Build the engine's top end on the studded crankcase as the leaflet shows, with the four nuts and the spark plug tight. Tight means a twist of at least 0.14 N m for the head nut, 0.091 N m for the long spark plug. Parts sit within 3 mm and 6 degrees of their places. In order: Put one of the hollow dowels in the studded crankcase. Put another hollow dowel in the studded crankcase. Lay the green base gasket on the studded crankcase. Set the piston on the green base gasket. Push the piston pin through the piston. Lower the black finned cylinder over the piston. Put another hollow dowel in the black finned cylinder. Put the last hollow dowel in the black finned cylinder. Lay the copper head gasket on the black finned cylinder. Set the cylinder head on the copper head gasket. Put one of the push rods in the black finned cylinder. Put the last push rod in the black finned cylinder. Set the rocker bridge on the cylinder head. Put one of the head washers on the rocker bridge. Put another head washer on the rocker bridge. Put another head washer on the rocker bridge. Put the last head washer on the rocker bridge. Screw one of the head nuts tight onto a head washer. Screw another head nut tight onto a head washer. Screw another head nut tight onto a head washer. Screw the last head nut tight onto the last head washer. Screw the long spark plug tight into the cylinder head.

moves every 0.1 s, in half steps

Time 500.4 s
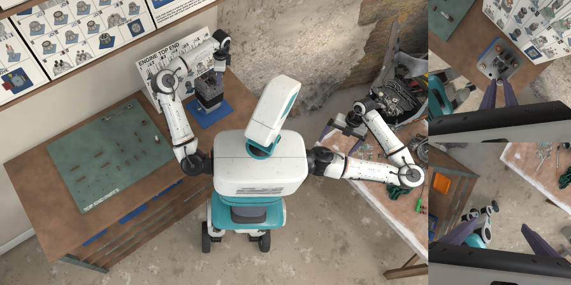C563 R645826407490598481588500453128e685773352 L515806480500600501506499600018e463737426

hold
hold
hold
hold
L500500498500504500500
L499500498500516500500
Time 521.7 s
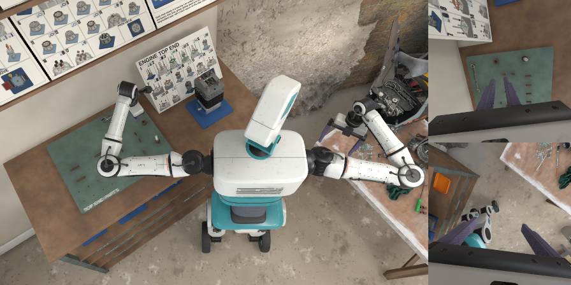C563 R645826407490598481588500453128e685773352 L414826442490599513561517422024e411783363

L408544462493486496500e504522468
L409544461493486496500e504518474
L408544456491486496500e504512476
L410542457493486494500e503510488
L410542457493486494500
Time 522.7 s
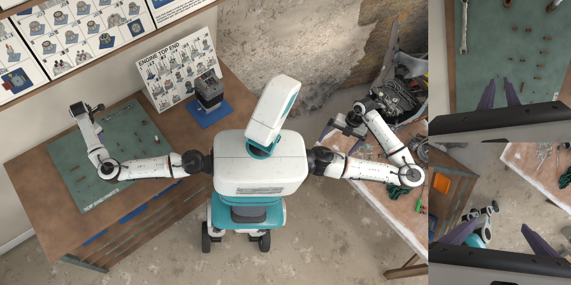C563 R645826407490598481588500453128e685772352 L371849423501600500577499437024e412786359

L484534496
L494538500
L500534502500500500500
L502522500
hold
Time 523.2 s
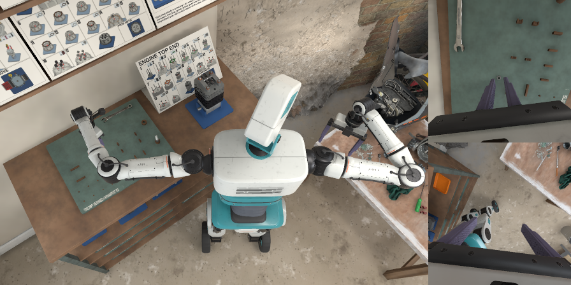C563 R645826407490598481588500453128e685772352 L370857423501600500577499437024e412785360

hold
hold
hold
hold
L497516503500498500500
L495530505
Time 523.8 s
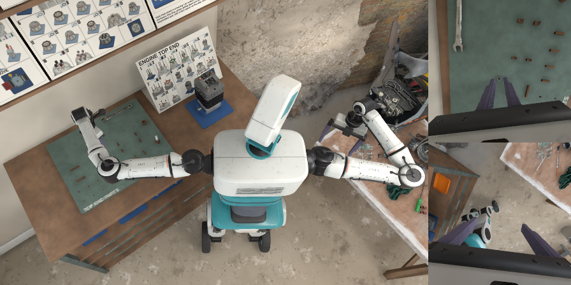C563 R645826407490598481588500453128e685772352 L370859424501600500578499437024e412785361

L495532505500498500500
L498526501
L502520500
L502514499
L502508500
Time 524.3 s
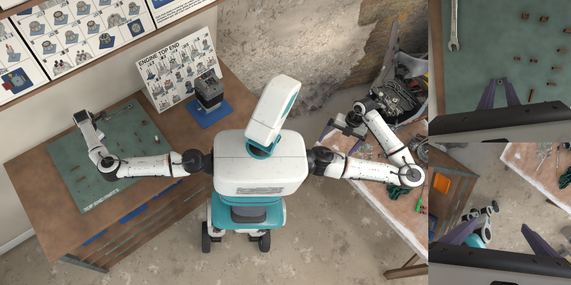C563 R645826407490598481588500453128e685772352 L369865424501600500578499438024e412785362

hold
L500500500
L500500500500500500475
Le500506500
L500500500
hold
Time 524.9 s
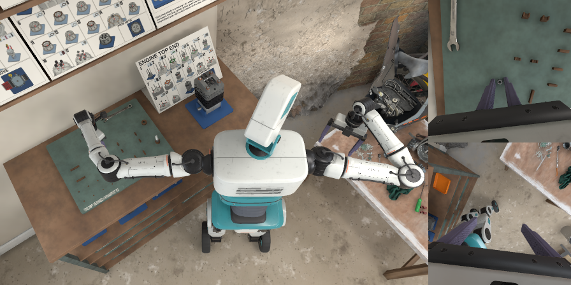C563 R645826407490598481588500453128e685773352 L370865424501600500578499438024e412785362

hold
hold
hold
hold
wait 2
L500470500
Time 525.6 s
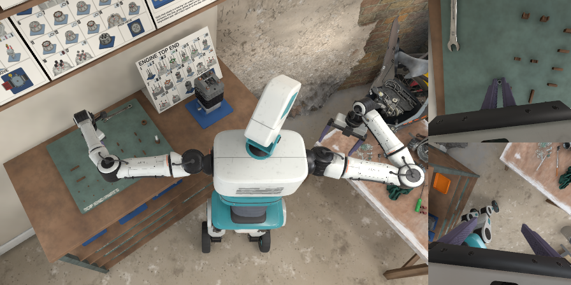C563 R645826407490598481588500453128e685773352 L370865424501600500578499438012e412785362

L500438500
L506418500
L516416502
L540426506498494500500
L566442506498488500500e504514484
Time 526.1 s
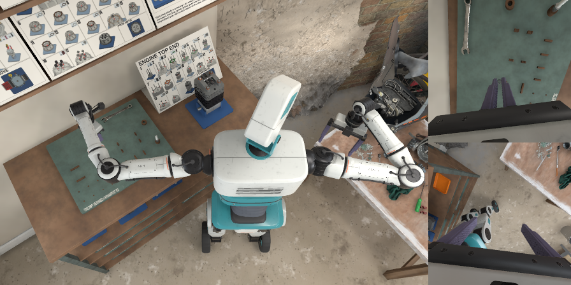C563 R645826407490598481588500453128e685773352 L374845425501600500579499439012e412785359

L587458507498484500500
L600470511500482498500
L607476510499482498500
L611476511499482498500
L611472511499480498500e499502504
